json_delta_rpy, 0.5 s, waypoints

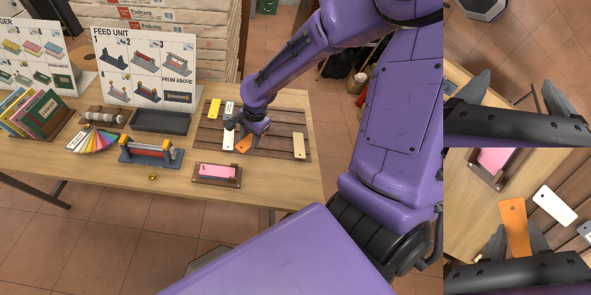R 417 -293 87, 0 0 -100, 96 29 0, 39. L 371 416 254, 0 0 -100, 0 100 0, 94. Base. Head -27 56. Camera 113 -32 616, 50 -25 -83, -45 -89 0

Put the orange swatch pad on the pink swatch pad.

{"right": {"position": {"x": -17.3, "y": 85.0, "z": 4.8}, "rotation": {"roll": 0.6, "pitch": 0.2, "yaw": -35.0}, "grip": 0.36}, "left": {"position": {"x": 0.1, "y": 0.2, "z": -0.2}}, "base": {"forward": 0.1, "left": 0.0, "turn_left": 0.0}}
